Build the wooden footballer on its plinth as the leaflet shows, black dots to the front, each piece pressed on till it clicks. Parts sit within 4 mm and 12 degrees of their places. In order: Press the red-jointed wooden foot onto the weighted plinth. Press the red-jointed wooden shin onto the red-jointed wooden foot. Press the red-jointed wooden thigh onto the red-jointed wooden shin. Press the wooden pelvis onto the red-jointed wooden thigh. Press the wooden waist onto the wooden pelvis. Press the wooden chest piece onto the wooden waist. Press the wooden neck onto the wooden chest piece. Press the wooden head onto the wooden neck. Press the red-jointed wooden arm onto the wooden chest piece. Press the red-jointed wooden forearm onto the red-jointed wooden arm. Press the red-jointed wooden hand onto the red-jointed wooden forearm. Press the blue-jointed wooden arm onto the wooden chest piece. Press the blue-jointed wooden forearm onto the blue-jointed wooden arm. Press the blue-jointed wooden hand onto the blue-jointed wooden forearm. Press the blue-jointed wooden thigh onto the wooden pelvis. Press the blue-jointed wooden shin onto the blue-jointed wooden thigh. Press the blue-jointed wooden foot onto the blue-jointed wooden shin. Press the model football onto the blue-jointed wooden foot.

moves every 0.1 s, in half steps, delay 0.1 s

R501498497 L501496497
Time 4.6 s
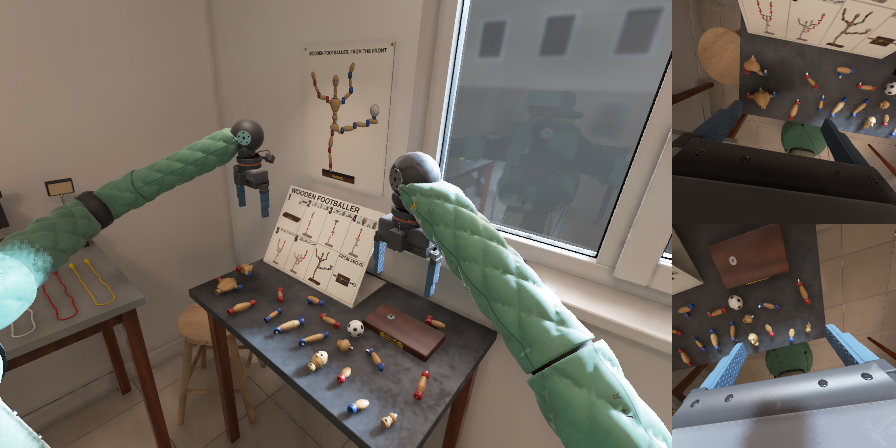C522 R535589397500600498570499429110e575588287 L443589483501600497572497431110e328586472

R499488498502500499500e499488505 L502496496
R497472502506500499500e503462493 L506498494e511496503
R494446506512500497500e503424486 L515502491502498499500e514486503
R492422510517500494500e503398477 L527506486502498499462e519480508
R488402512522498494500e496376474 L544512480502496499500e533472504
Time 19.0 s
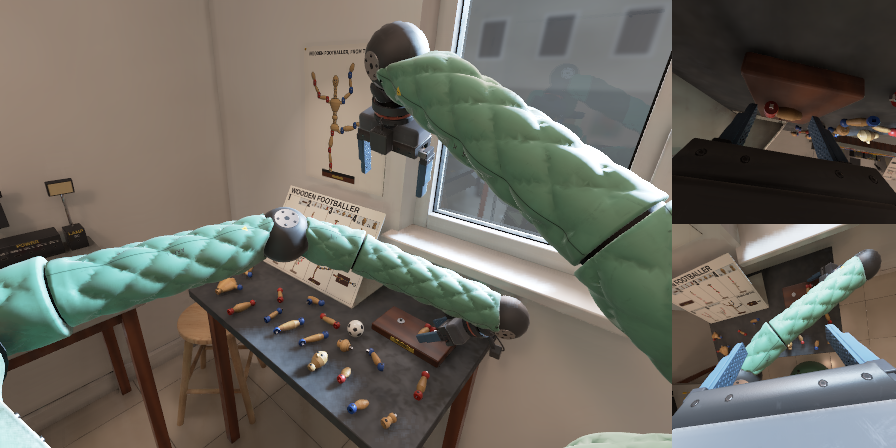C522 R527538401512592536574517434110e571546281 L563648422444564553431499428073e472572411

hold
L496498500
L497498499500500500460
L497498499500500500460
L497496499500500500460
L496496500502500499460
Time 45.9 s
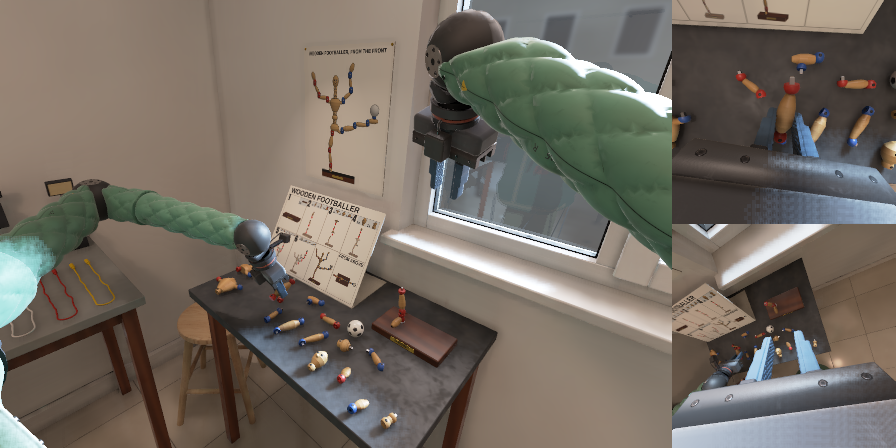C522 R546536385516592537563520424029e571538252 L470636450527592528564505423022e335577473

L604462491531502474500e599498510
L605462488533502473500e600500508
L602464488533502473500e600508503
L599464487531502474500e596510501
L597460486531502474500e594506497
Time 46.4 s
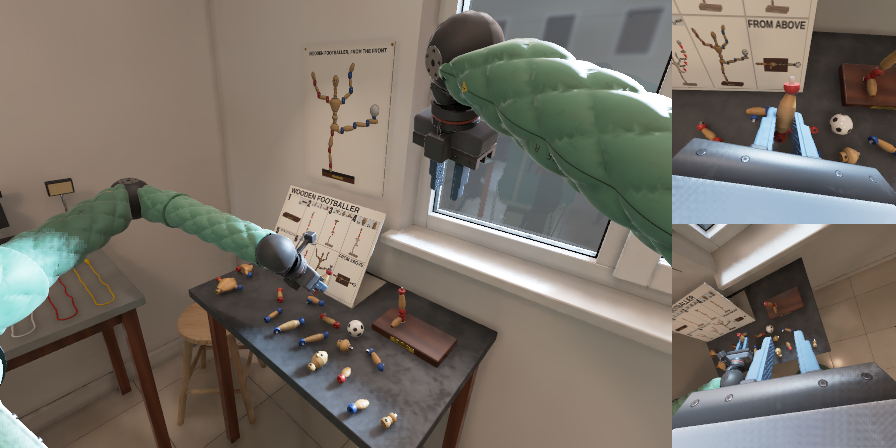C522 R546537385516592537562520424029e571538251 L498627447548572551564511424022e359577475

L594460486531504474500e595510492
L596460485531504474500e596514489
L596460485532502472500e598510485
L594468481532502472500
L591468480531504474500
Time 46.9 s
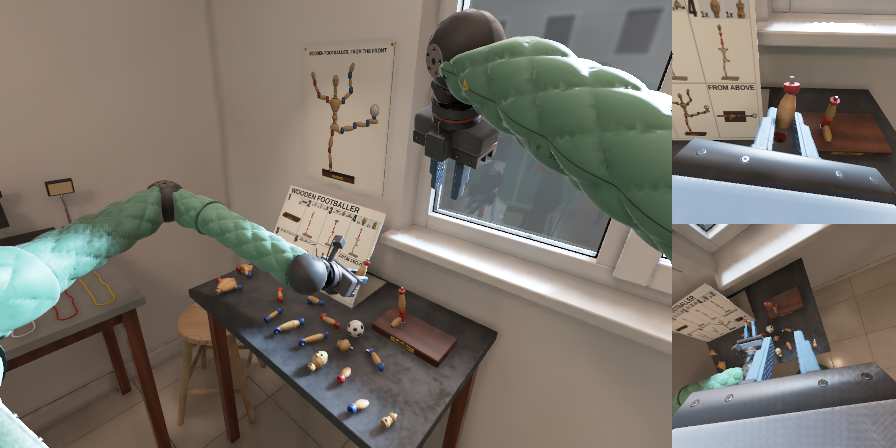C522 R546536384516592537562520424029e571537251 L524616443563541566566517426022e384577472

L589470482530502475500e591518476
Re501508509 L580476485528502476500e583516476
L566486489525502480500e568520478
L545496494519502484500e549520485
L528512500511502491500
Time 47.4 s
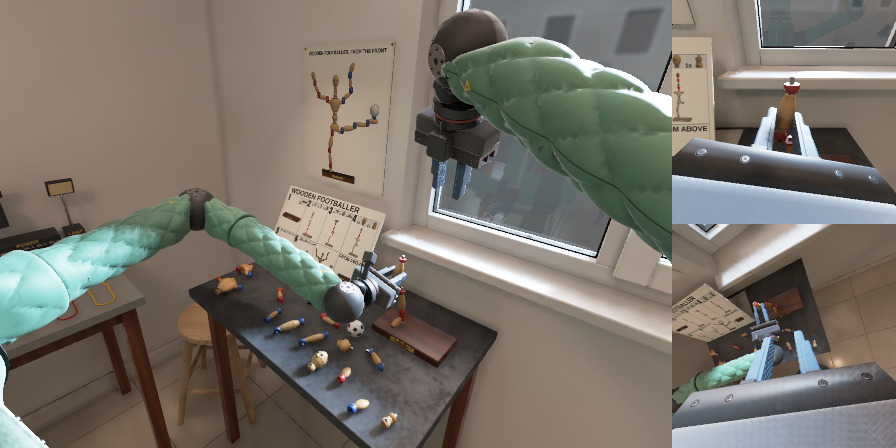C522 R547536384516592537562520425029e571537251 L547609438570509571568521430022e405580466

L514508503
L504508502502500499500
hold
hold
hold
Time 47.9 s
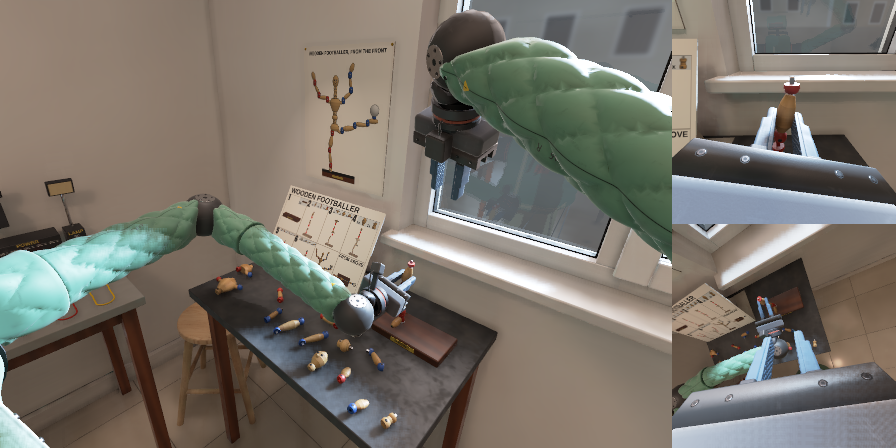C522 R547537384516592537562520424029e571537251 L552612438571502571569521430022e410583464

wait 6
L495498503
hold
hold
hold
L495496503501498497500
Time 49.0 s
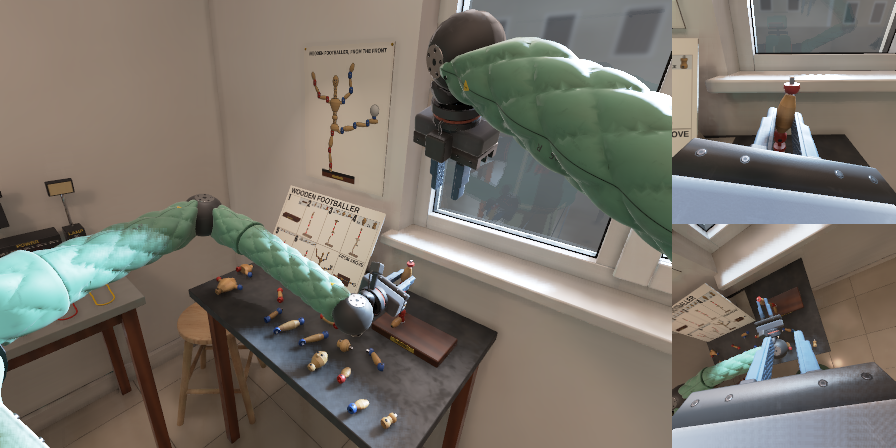C522 R547536384516592537562520424029e571537251 L552612438571502571569521430022e409584465

L493496504
L492498502501500497500
L494500501
L496502500
L497502499
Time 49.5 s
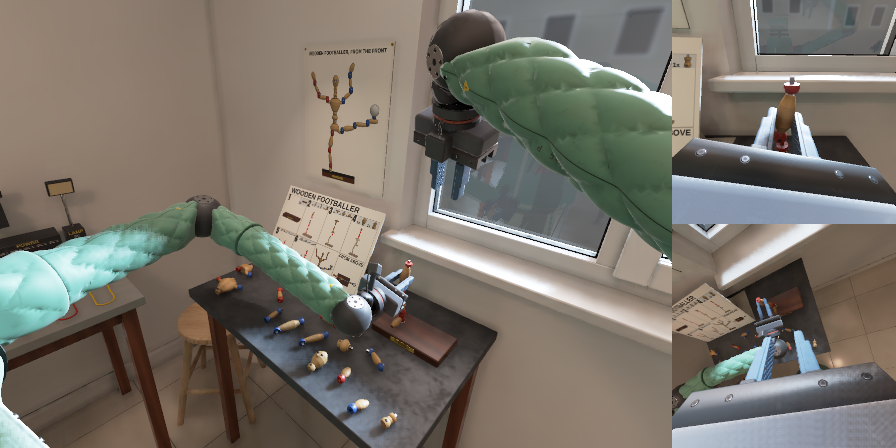C522 R546536384516592537562520424029e571537251 L551613439571501571569520431022e408584465

L497504499
L497504499
hold
hold
hold
hold
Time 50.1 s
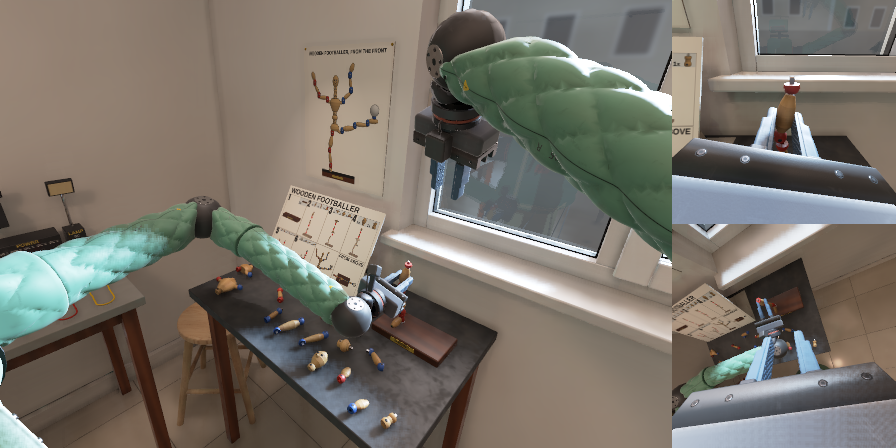C522 R546536384516592537562520424029e571537251 L551613438570500571569520431022e408585465

hold
L497498499
L499494498e510494497
Re502512511 L501492497e511496496
L502494496501498502500
L501496497
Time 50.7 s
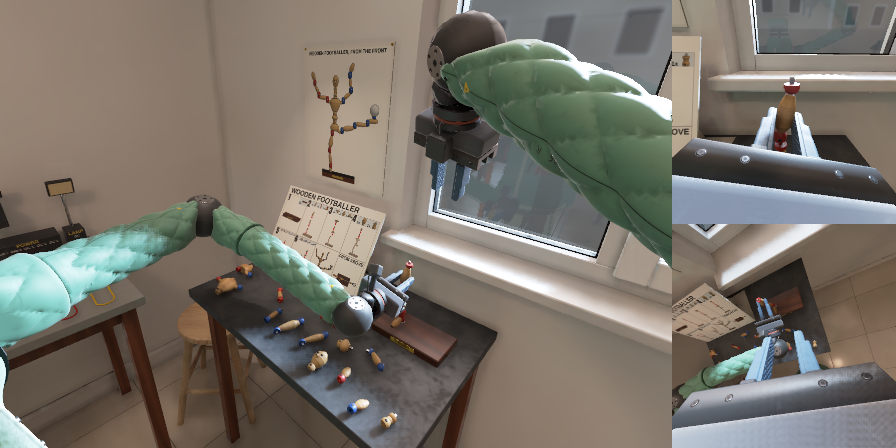C522 R547537385516592537562520424029e571538251 L551613438570501571569521431022e409584465

L496502498
L495504499
L496504500
hold
hold
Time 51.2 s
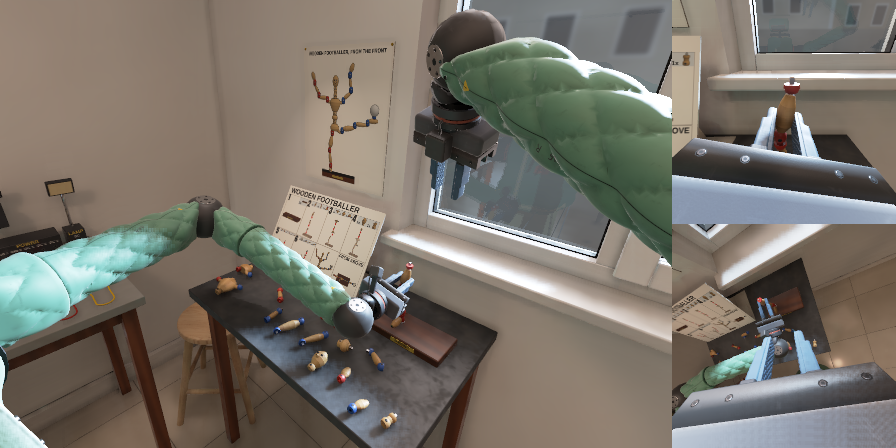C522 R546536384516592537562520424029e571538252 L551614438570501572570521432022e410585464

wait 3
L497500499
L499504498
L499506498
L497506499
L497508499
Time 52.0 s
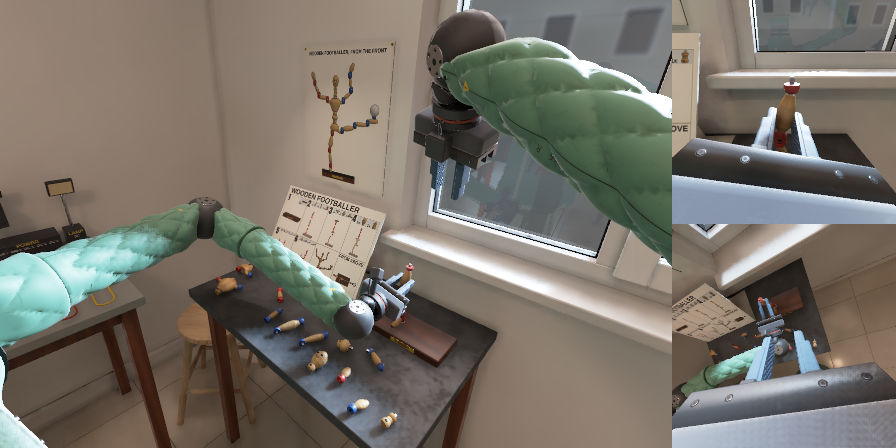C522 R546536384516592537562520424029e571538251 L551615438570500572570521432022e410586464

hold
hold
L498504501
L497502499498500501514
L497502499500500500513
hold
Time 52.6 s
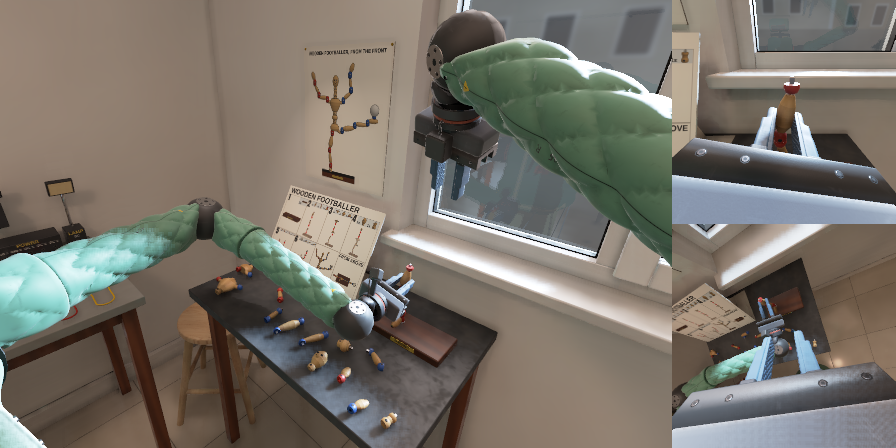C522 R547537384516592537562520424029e571538252 L551615438570500572570521432022e410586464

hold
hold
L492494495
L490496492e502500499
L482498485498500501500
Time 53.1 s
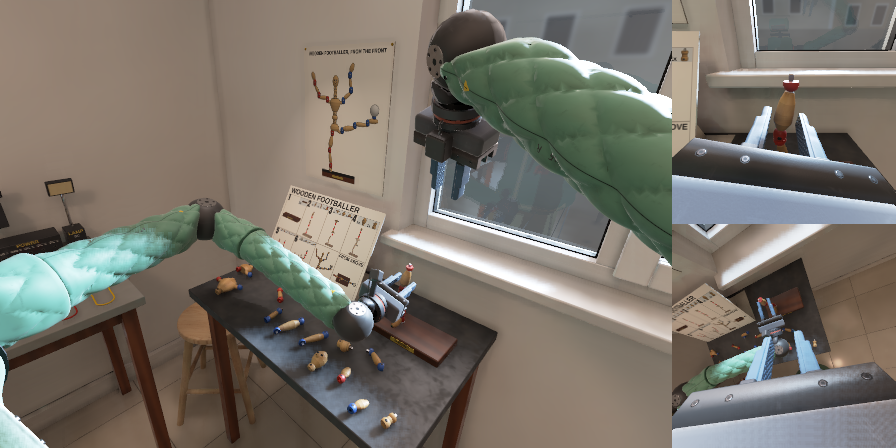C522 R547536384516592537562520424029e571538251 L551616438570500572570521432035e410586464

L469498479497500502500
L449508489491500505500e472508512
L436508506485498509524e452498517
L423514527477496516500e430500523
Re501506509 L414516547472496519500e410494526
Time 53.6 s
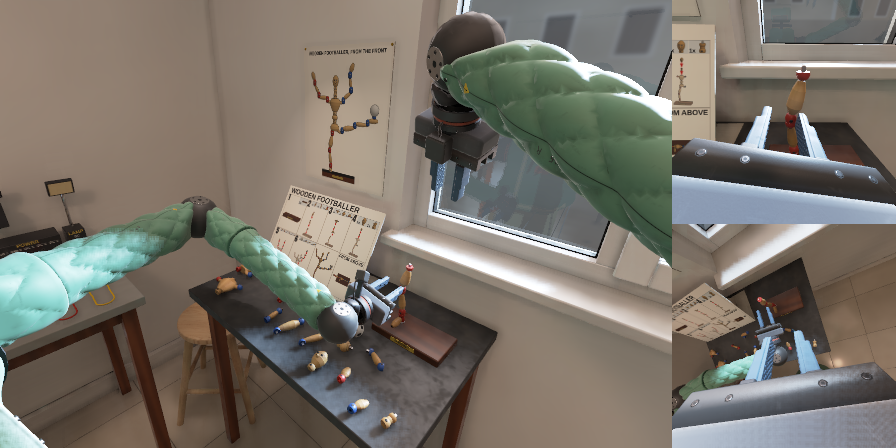C522 R547537384515592537562520424029e571538251 L541618435569508572569520431035e403586467

L406526561469496523500e399496526
L411518565469496523500e397488522
Re502502508 L410522568468494521500e395490516
Re502504508 L408522569468494521500e395488512
Re502506511 L405520567468496524500e395488507
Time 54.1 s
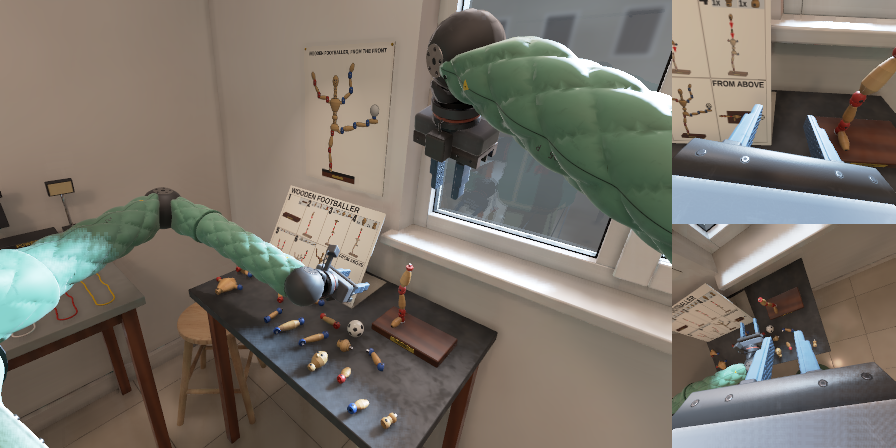C522 R546536384516592537562520424029e571537251 L518624452561541568569515429059e375582474

L405516564468496524500e401488501
L404516562468494524500e406486498
L405516559467494522500e413490494
L404516558467496522500e413490491
L404518558469496523500e426492489
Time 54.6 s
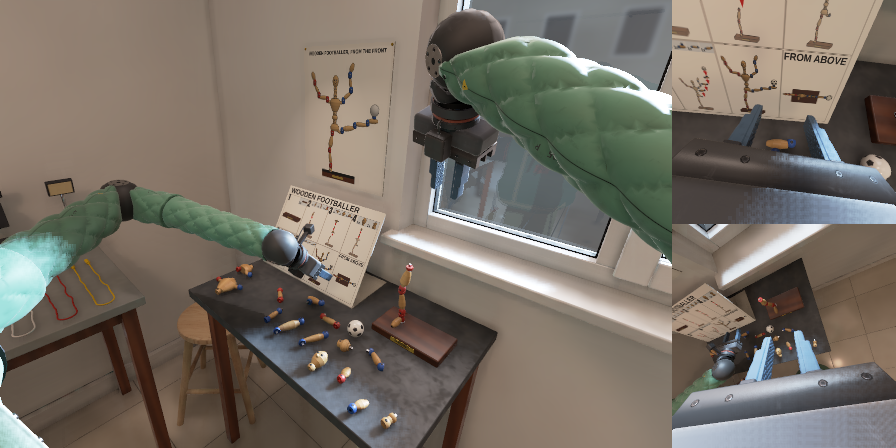C522 R546536385516592537562520424029e571537251 L493630470546571553569509428059e346578474

L406512557469494523500e437494489
L405510552468494524500e442500488
L404506553468494524500e446496488
L404510550469496523500e461500489
L405504552468496524500
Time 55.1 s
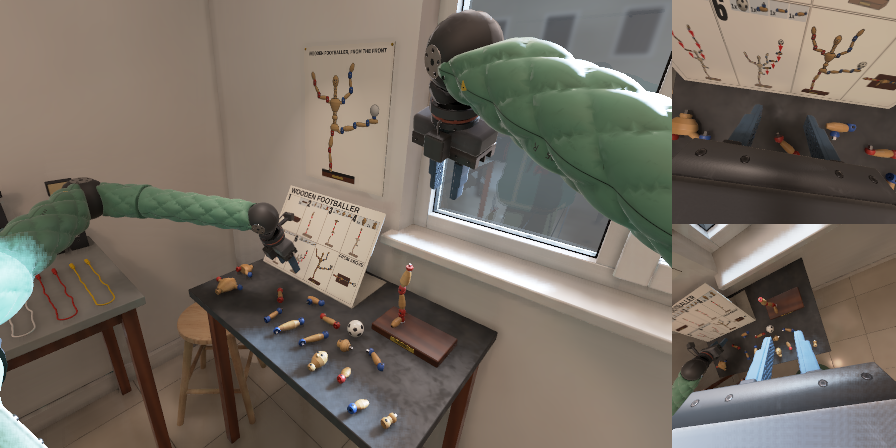C522 R546537385516592537562520424029e571538251 L467635486527591531571503430059e325576471

L406506549468496524500
L408504548469494523500
L409504547471494522500e486504497
L418508542473496521500e497500499
L432512534478496518500
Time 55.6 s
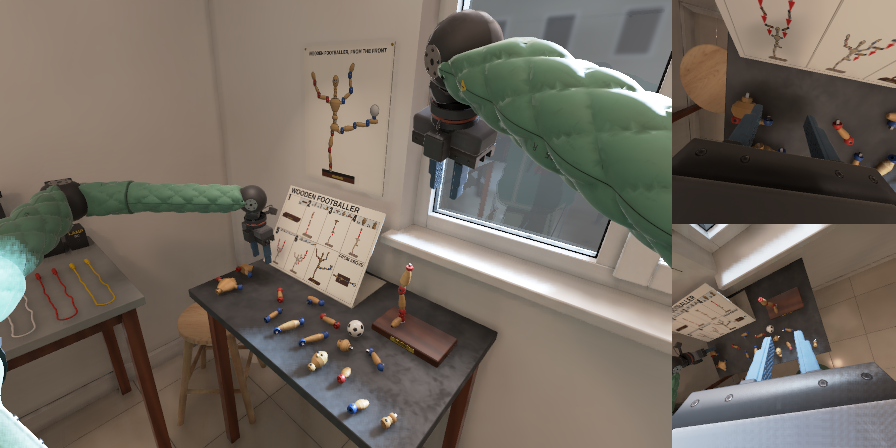C522 R546536385516592537562520424029e571537251 L441638501505600503574498433059e314577468

L447516525483498515500
L464514514489498509500
L481512504494498506500
L491506501
hold
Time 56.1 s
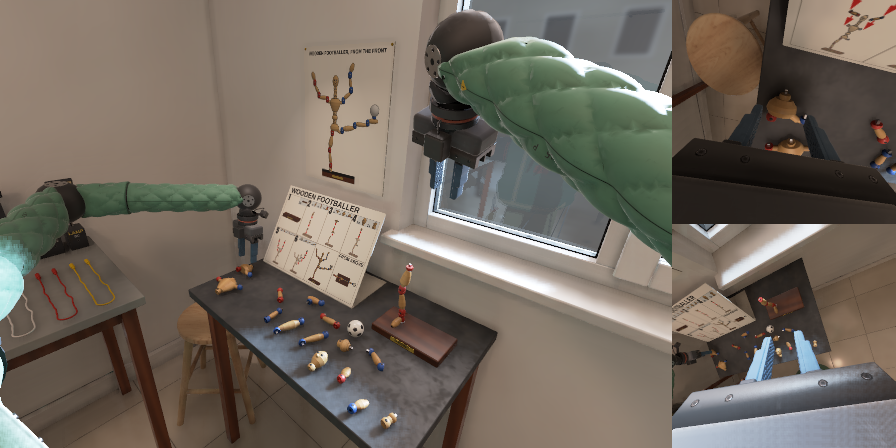C522 R546536385516592537563520424029e571538251 L429643507494599488576497435059e312578467

hold
hold
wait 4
L502496496
hold
L502496496
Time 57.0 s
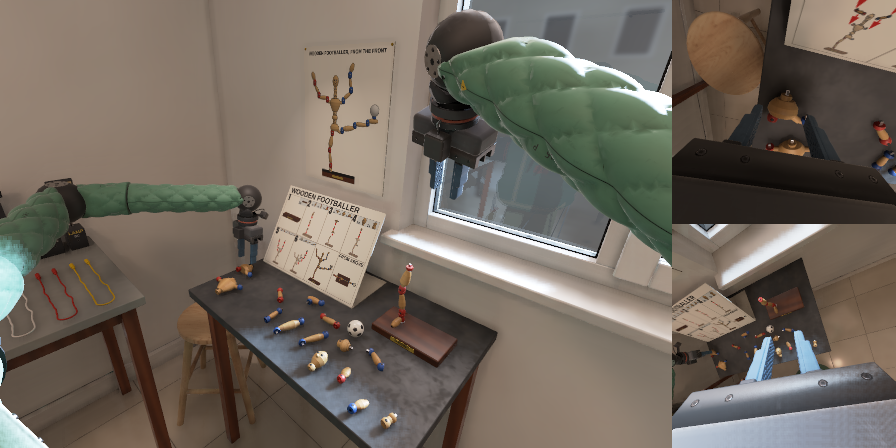C522 R546536385516592537562520424029e571538251 L429643507494599488576497435059e313578467

hold
hold
L498512497
L498528497500502500500
L495540496
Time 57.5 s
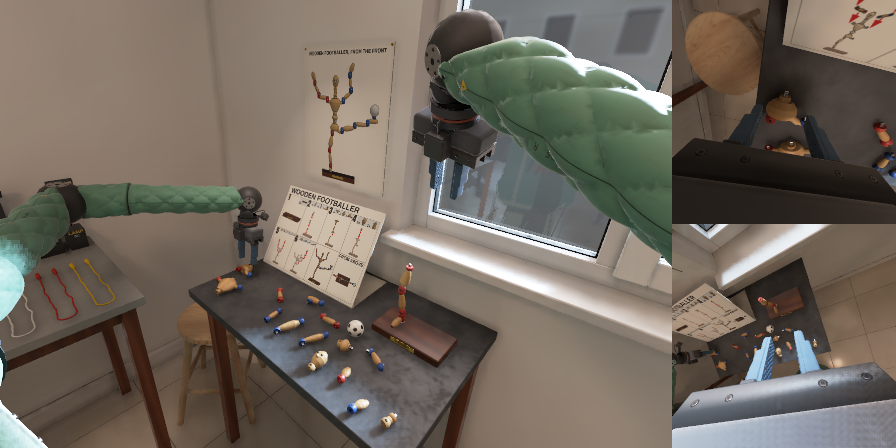C522 R546536385516592537562520424029e571538251 L429646507494599488576497435059e313578467

L495542496
L496532498e515506505
L498518497
L500506496
hold
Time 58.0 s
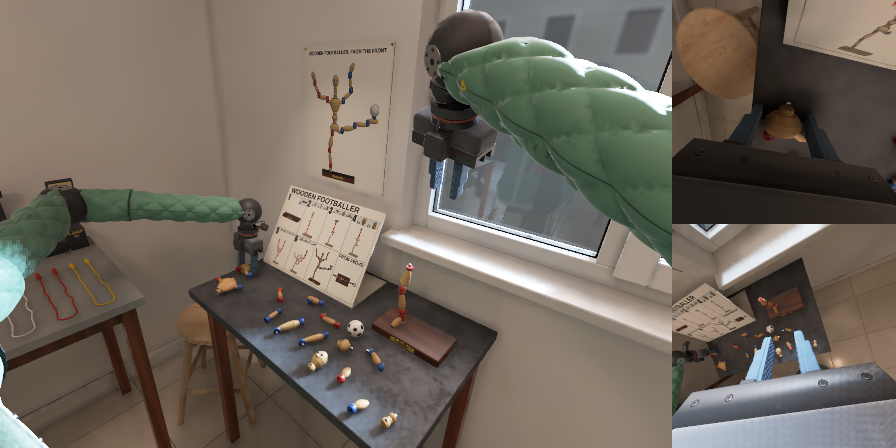C522 R546536385516592537562520424029e571538251 L428655506494599488575497434059e313580467

hold
L499496498500500500460
L499496498500500500460
L501496497500500500460
L501496497500500500490
L501496497500500500490
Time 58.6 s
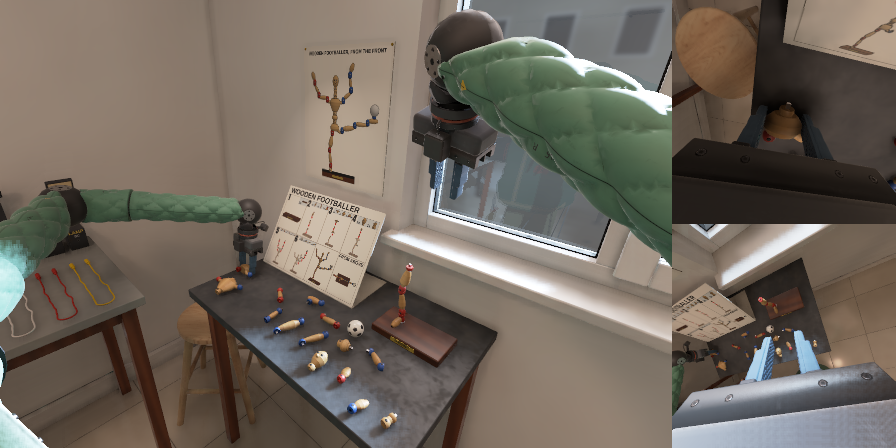C522 R546536385516592537562520424029e571538251 L428655506494599488575497434047e313581467

L499496498500500500490
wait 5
L501490497
L502484499
L505472497502500499500
L513462495505500497500
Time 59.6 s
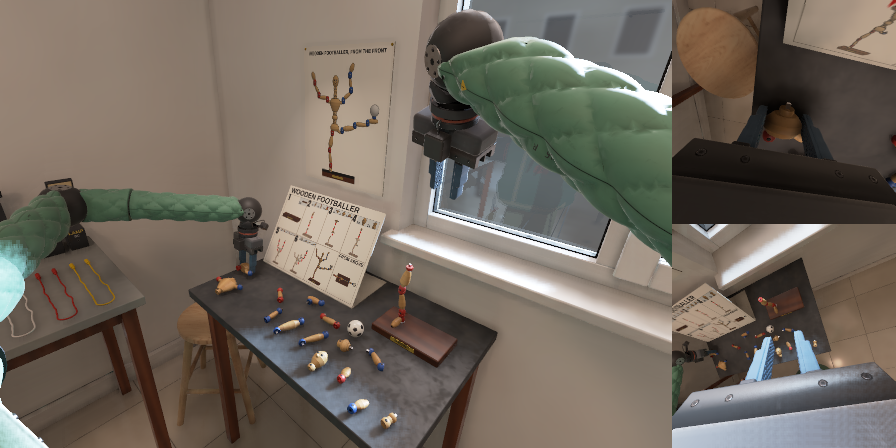C522 R546536385516592537562520424029e571538251 L428653507494599488575497434047e313580467

L530456484509500492500
L550454475515500486500
L572454464520502483500
L588454456524502478500e532488511
L595456452525500476500e535486512
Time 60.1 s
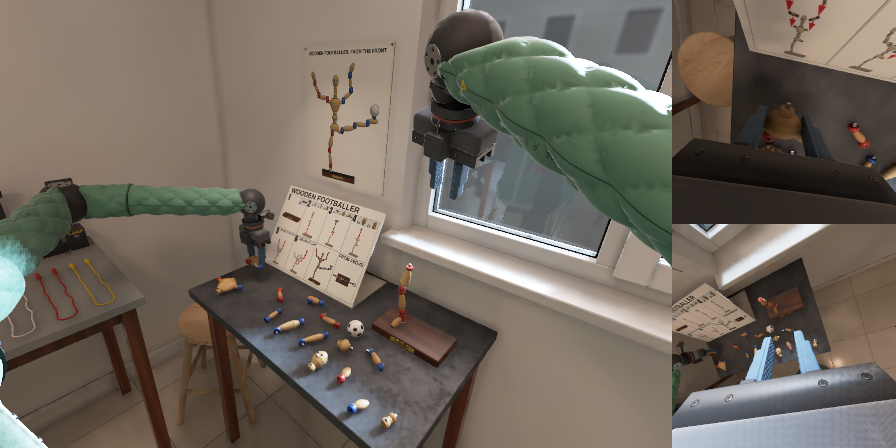C522 R546536385516592537562520424029e571538251 L441642500505600501574497433047e314578468

L595456452525500476500e540492513
L598458453527500475500e550492514
L599458452528500474500
L595458452527502475500
L592458452525502476500
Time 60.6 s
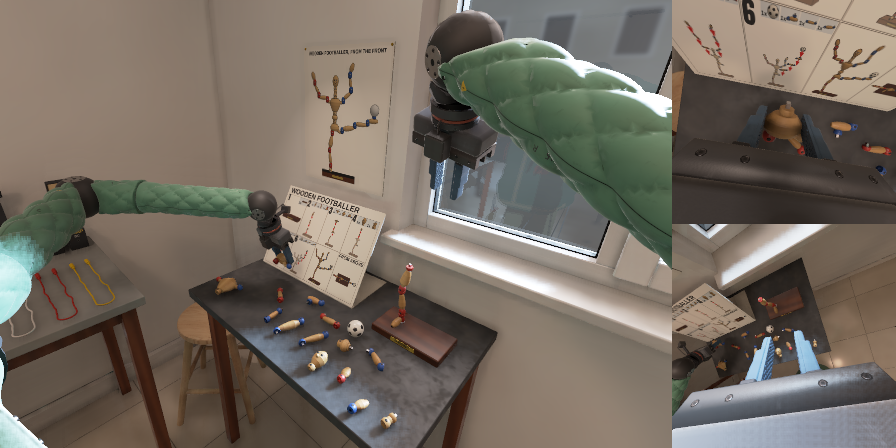C522 R546536385516592537562520424029e571538251 L468631488528593525574496432047e324575470

L592460452525500476500e569492514
L596458450528500476500
L595452448528500476500
L593452442527502475500e588496510
L590452444525502476500
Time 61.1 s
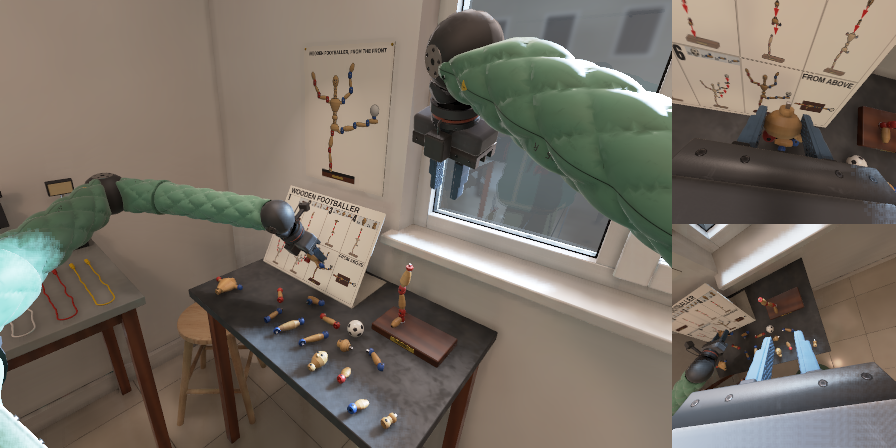C522 R546536385516592537562520424029e571538251 L493619474547576545573496431047e341573473

L593448442527500475500
L593450444528500476500e604504503
L592452443528500476500e607502499
L588452440527502475500e602504495
L586452437527502475500e606508490
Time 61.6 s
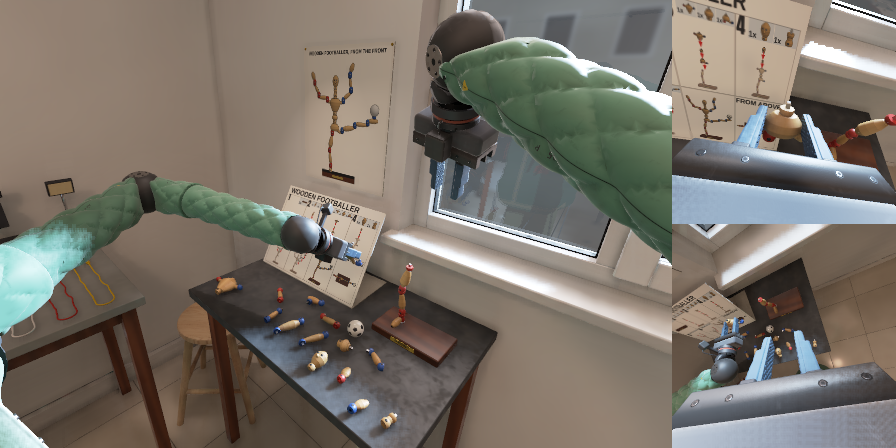C522 R546536385516592537562520424029e571537251 L518606458562551560571497430047e366571474

L589450438527500475500e613508486
L586452441525500476500e610504481
L585458440526500477500e609510476
L581464444526500477500e603512473
L572470452524502478500e593514472
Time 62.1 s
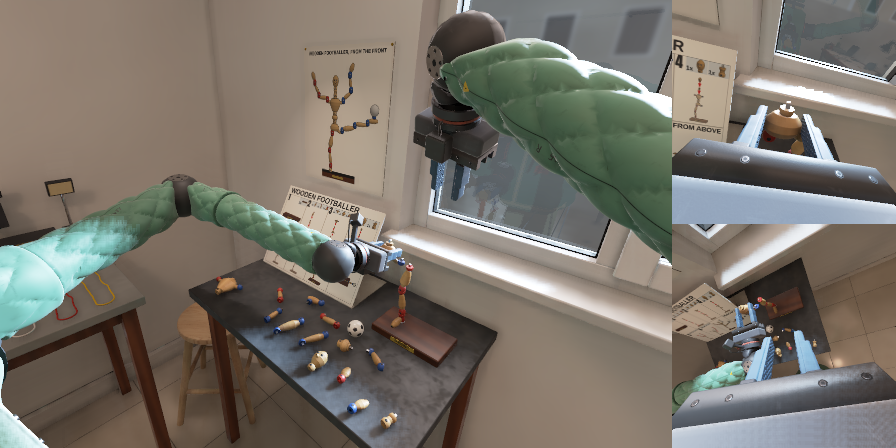C522 R547537384516592537562520424029e571538251 L542594441570520569570498429047e394572469

L561478461519502481500e578518474
L543492479513500487500e556518480
L529504490509500492500e539518484
L513504499
L504506502
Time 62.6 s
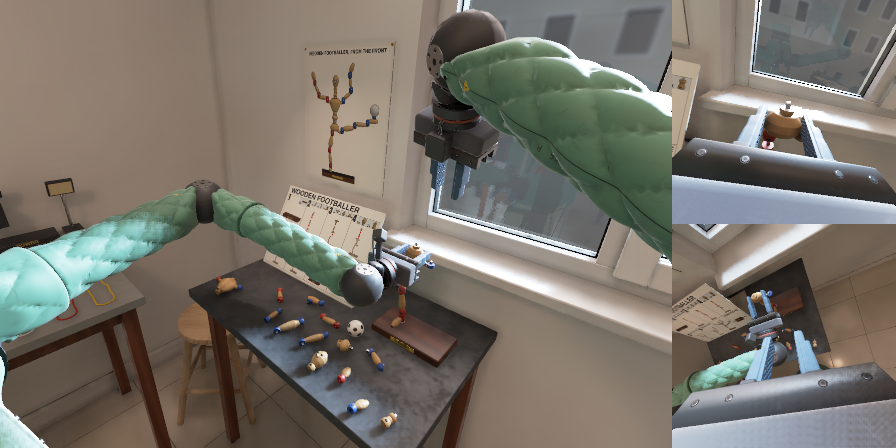C522 R546537384516592537562520425029e571537251 L555592434571501570570499429047e411573463

hold
hold
hold
hold
hold
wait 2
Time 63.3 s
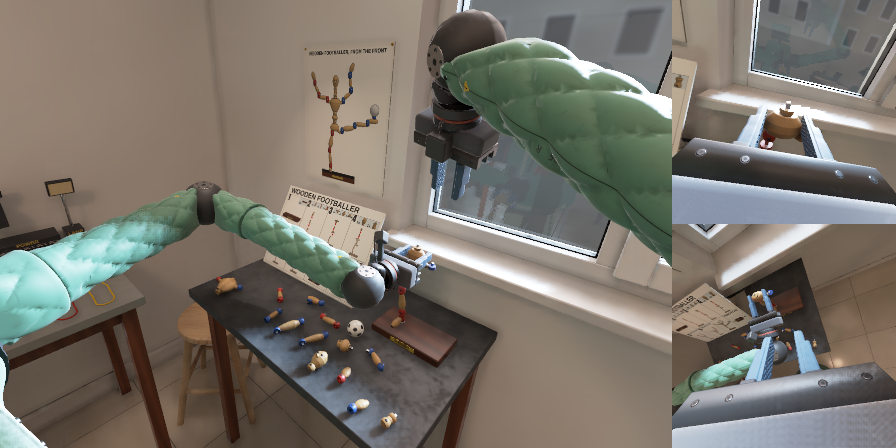C522 R547536384516592537562520424029e571538251 L556593434572502570570499428047e412574463

hold
hold
L495498503
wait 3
L497498499501500497500
L497500502
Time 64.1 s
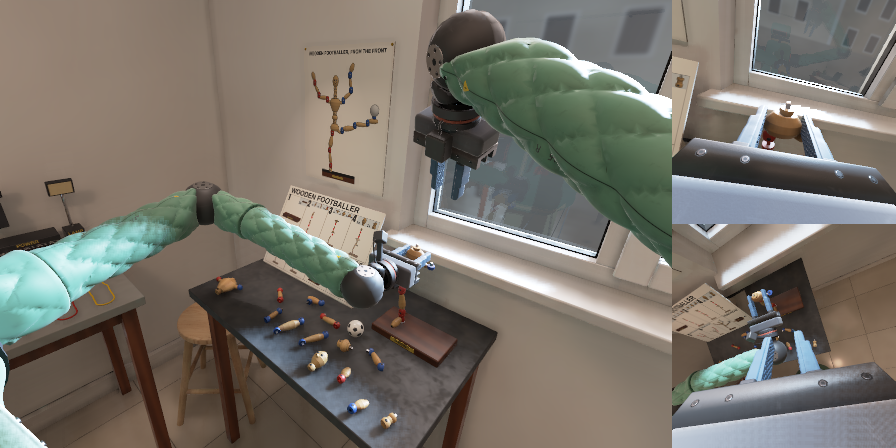C522 R547536384516592537562520424029e571538251 L555593435572502570570499428047e411574463

L497502502
L498502501
L498504501
L498504501
hold
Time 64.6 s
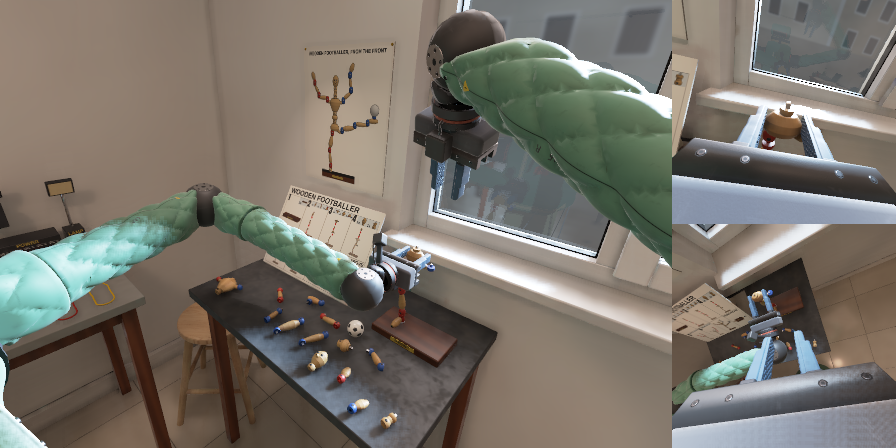C522 R547536384516592537562520424029e571538251 L555594435572501570570498428047e411576463

L497502499500500500500
hold
hold
hold
hold
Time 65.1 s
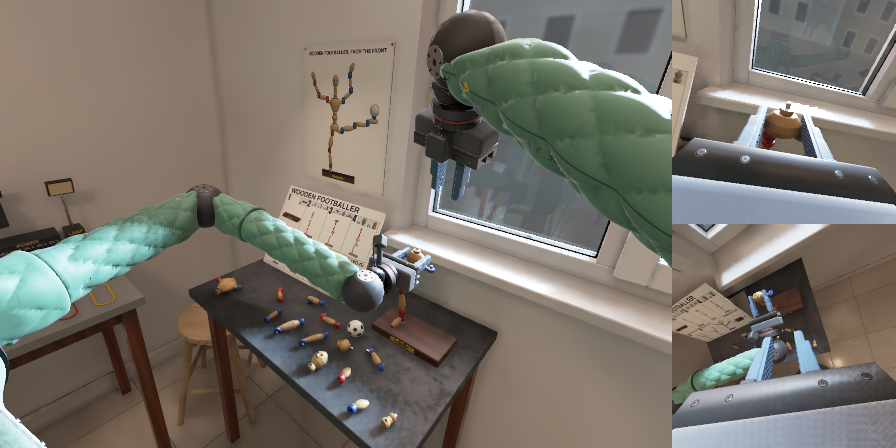C522 R547537385516592537562520424029e571538252 L556595435572501570570498428047e412576463

L497500499
L497504499
L497508499
L498508501
L498508501
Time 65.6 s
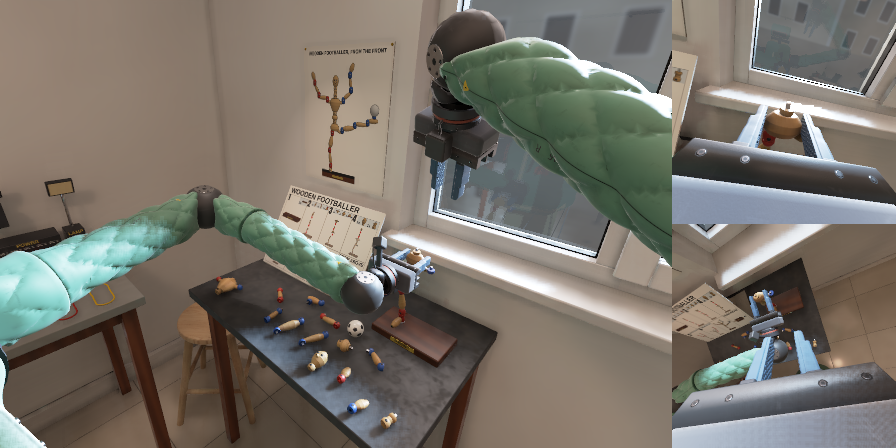C522 R546536384516592537562520425029e571538252 L556596435572500570570498428047e412577463

L497510502
hold
hold
L497506499
L497502499498500501515e505498497
Re501506506 L496502500498500501512e506500499
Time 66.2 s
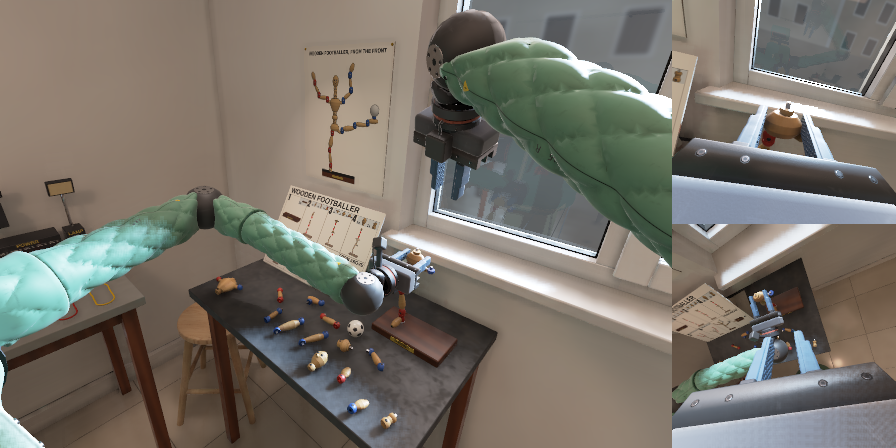C522 R547537384516592537562520424029e571538252 L556596435572499570570498428047e412578463

hold
hold
hold
L495496496
L491496493
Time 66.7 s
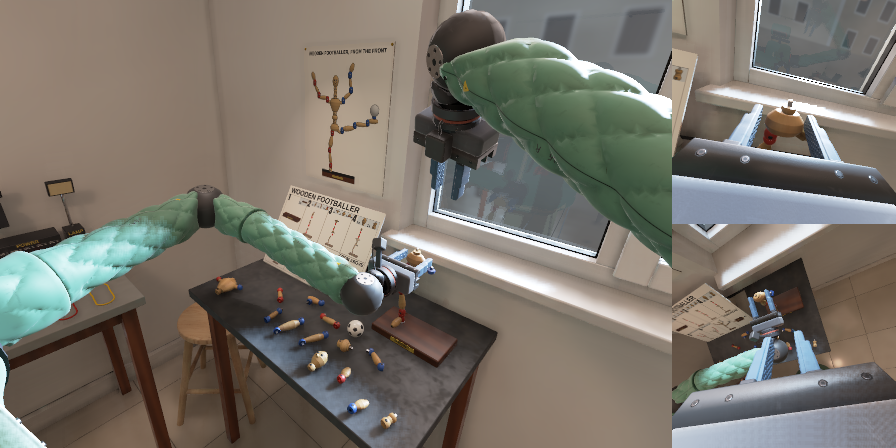C522 R546536384516592537562520425029e571538251 L555596435572500570570498428059e412577463

L484496484
L477498477499502503500
L475502473500504507500e493500504
Re502506508 L477506474498508513486e491490505
L483512475496512521500e486486504
